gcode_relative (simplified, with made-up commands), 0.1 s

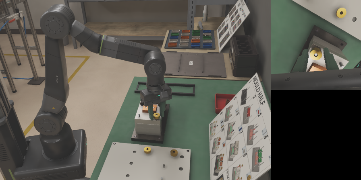R 498 -130 96, 0 0 -100, -97 -24 0, 34. Camera 349 -964 742, 7 85 -53, 99 -13 -7

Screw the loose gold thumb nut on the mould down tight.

G91 G1 X0.0 Y0.4 Z0.4 A0.0 B0.0 C12.8 S34.4
